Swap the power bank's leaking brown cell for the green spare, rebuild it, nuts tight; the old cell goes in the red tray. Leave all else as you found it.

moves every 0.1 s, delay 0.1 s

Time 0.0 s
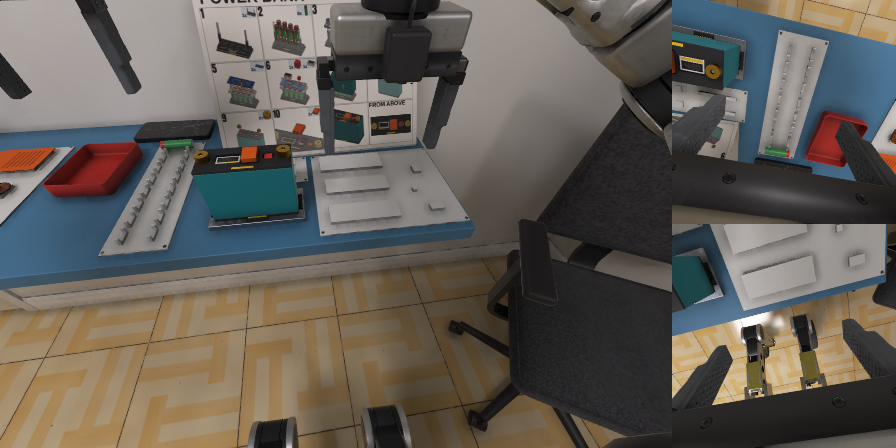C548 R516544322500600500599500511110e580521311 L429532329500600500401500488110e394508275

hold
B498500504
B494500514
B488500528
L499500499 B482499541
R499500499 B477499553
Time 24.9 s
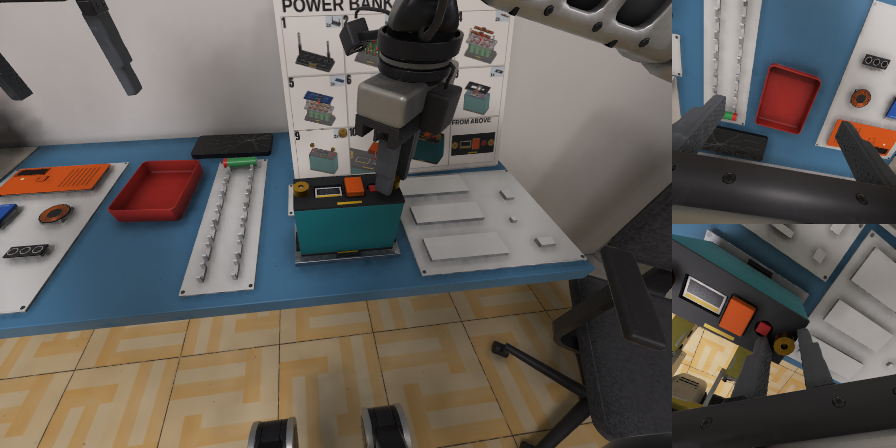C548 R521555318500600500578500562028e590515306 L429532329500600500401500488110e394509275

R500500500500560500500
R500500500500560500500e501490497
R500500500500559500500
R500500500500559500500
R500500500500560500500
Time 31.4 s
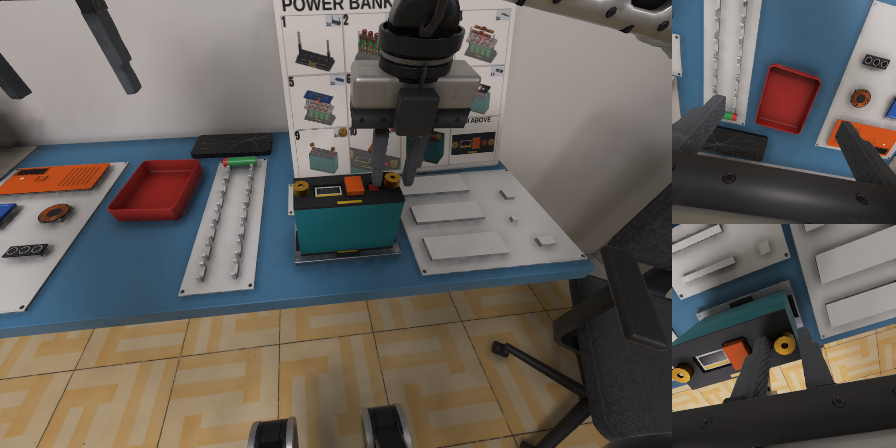C548 R521555318500600500598500479028e591513305 L429532329500600500401500488110e394508275

R500500500500560500500
R500500500500559500500
R500500500500559501500e501490496
R500500500500560500500
R500500500500560500500
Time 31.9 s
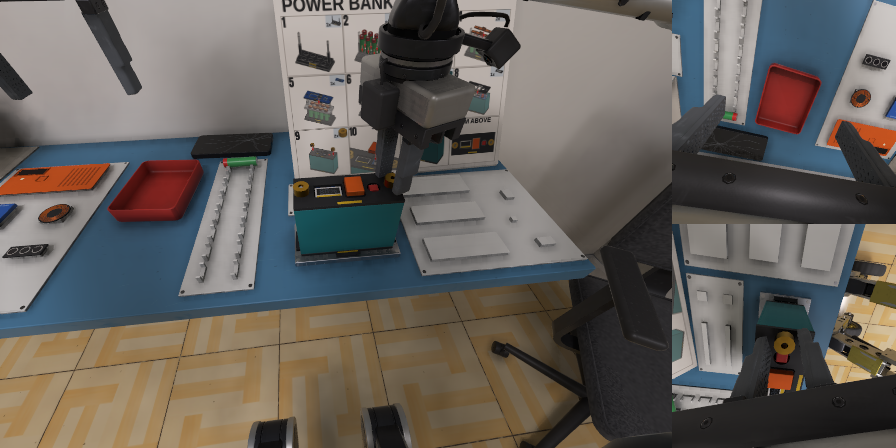C548 R521555318500600500525500403028e591507303 L429532329500600500401500488110e394509275

R500500500500559500500
R500500500501559500500e500490496
R500499500501560500500
R500500499500560501500e500487494
R500500500500560501500
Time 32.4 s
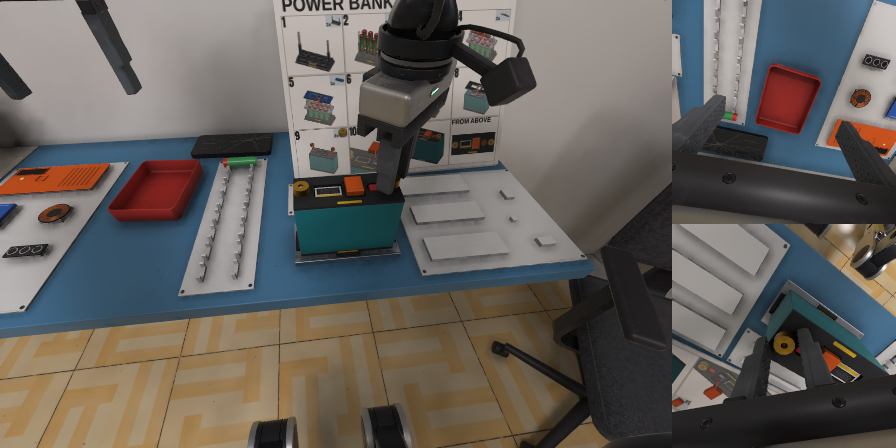C548 R521555318500600500425500434028e591502301 L429532329500600500401500488110e394509275

R500500500500560500500
R500500500500559500500
R500500500500559500500
R500500500500560500500e498486493
R500500500500560500500
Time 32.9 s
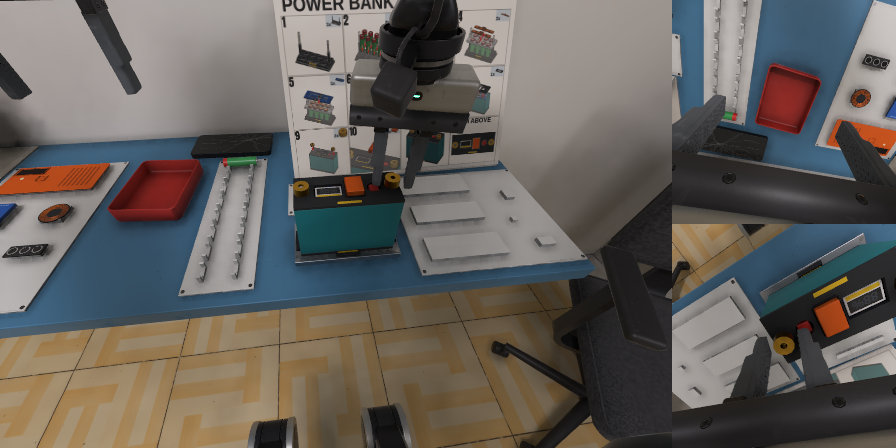C548 R521555318500600500407500537028e590496299 L429532329500600500401500488110e394509275

R500499500500555500500
R500500500500535500500
R500500500500513500500
R500500500500502500500
hold
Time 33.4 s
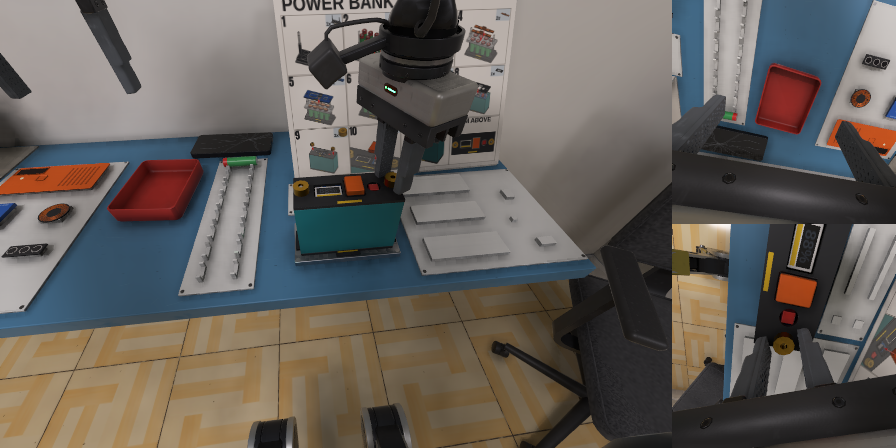C548 R521555318500600500448500586028e589493297 L429532329500600500401500488110e394508275

R500500500500496500487
R500500500500475500500
R500500500500453500500
R500500500500442500500e503510505
R500500500500441500500
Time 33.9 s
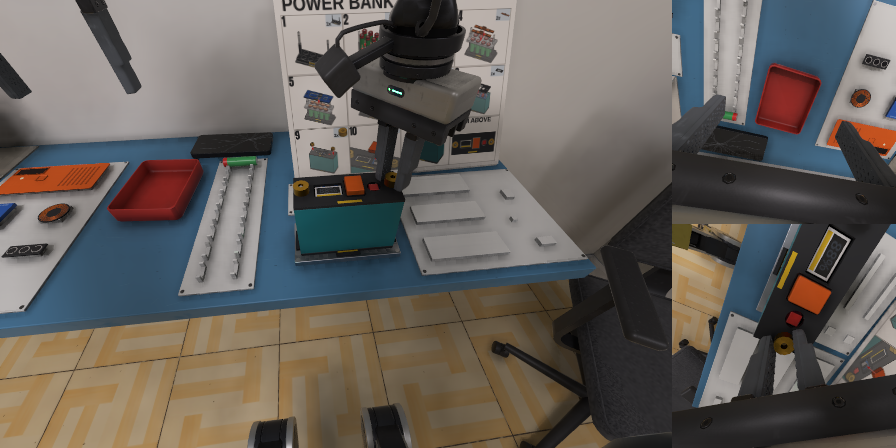C548 R521555318500600500416500554019e590496299 L429532329500600500401500488110e394508275

R500500500500441500500
R500500500500440500500
R500500500500440500500
R500500500500440500500e500509504
R500500500500440500500
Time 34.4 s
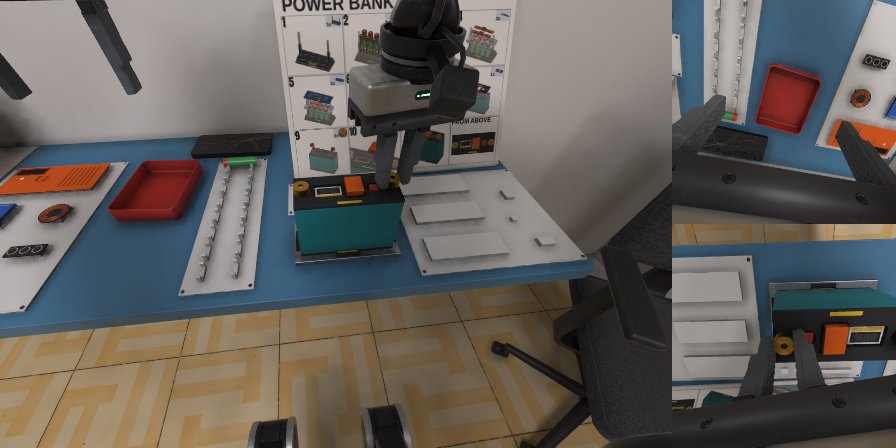C548 R521555318500600500414500449019e591503301 L429532329500600500401500488110e394508275

R500500500500440500500
R499500500500441499500
R499500500500441499500e499506503
R499500500500440500500
R499500500500440500500
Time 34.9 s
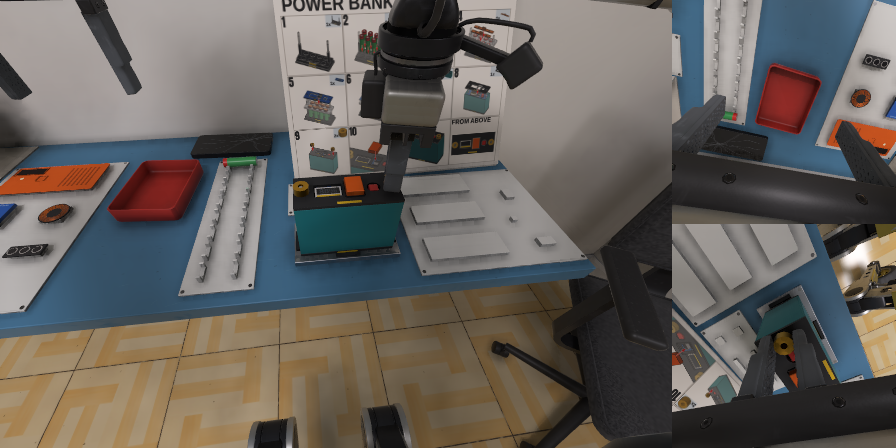C548 R521555318501600500507500400019e591507303 L429532329500600500401500488110e394509275

R500500500500440500500
R499500500500440500500
R499500500499440500500e499508503
R499500500499440500500
R500500499500441500500
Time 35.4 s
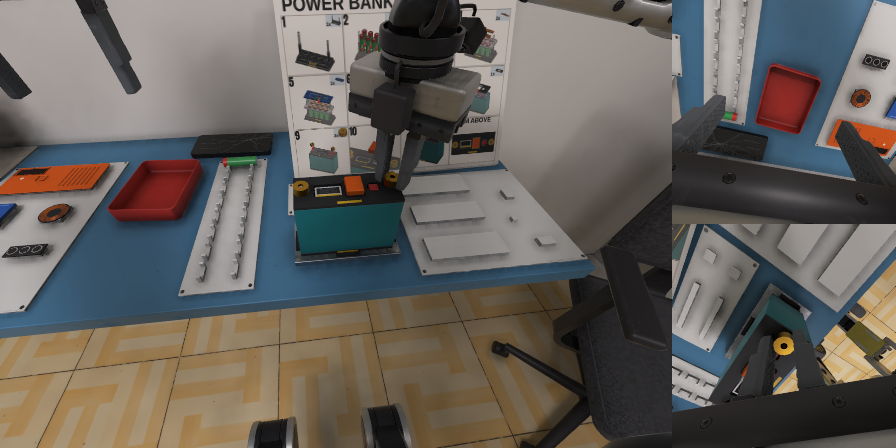C548 R521554318500600500592500461019e590512305 L429532329500600500401500488110e394508275

R500500500500441500500
R500500500500440500500e499506502
R500500500500440500500
R500500500500441500500
R500500500500445499500
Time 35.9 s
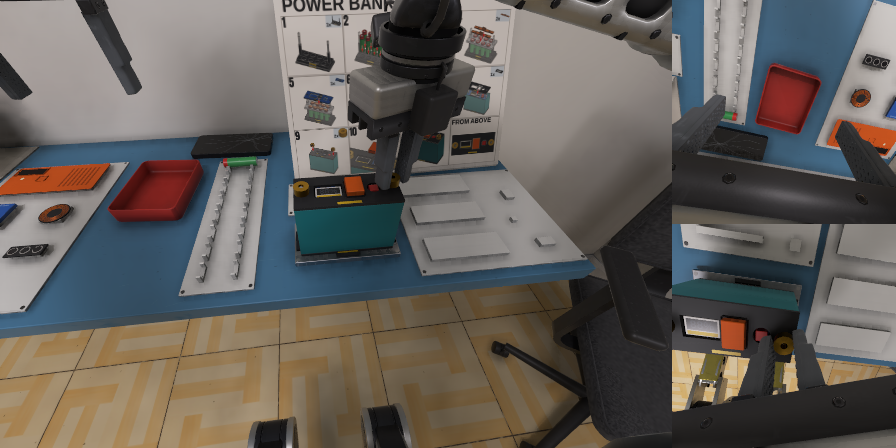C548 R521555318499600500576500565019e590517307 L429532329500600500401500488110e394509275

R500498500500465499500
R500497500500486500500
hold
R500499500
hold
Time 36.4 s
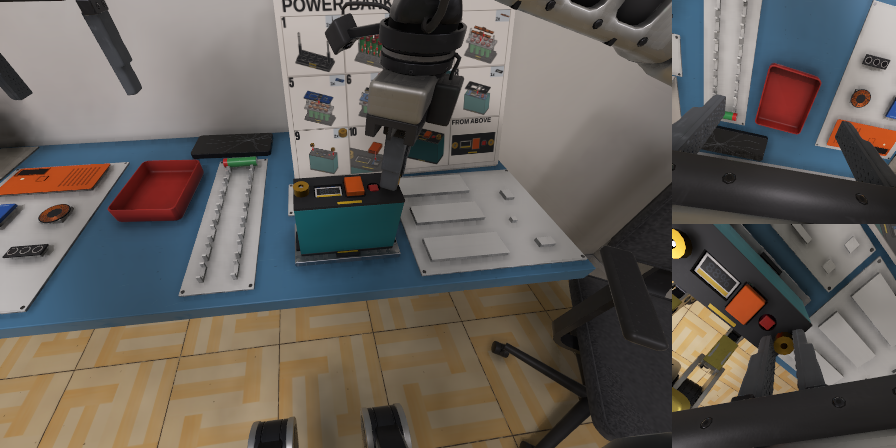C548 R521554318500600500542500591019e589518307 L429532329500600500401500488110e394509275

hold
R500493500500514500500e500491498
R502487501500528500500e501481495
R509488507500538500500e508479491
R516494514500545500500e513486490
R523499520500551500500e515494490
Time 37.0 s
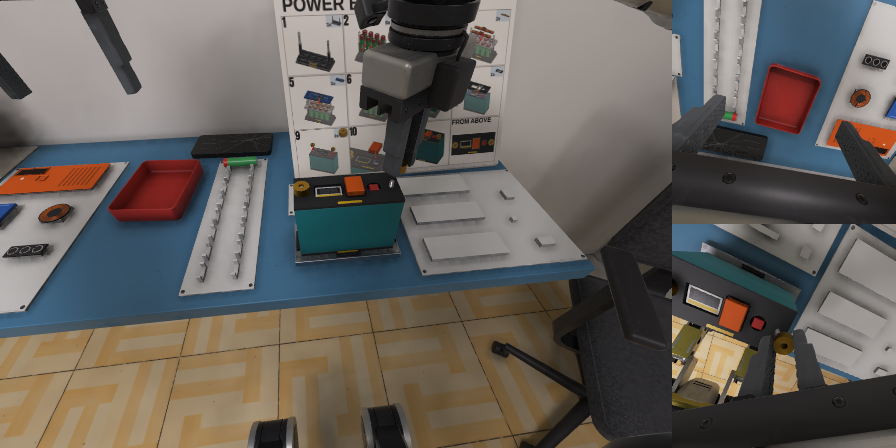C548 R524550321500600500582500557019e592511304 L429532329500600500401500488110e394509275

R526501524500554500500
R528502525501555500500
R528502524501556500500
R528502524500556500500
R528502525500556500500e510498492
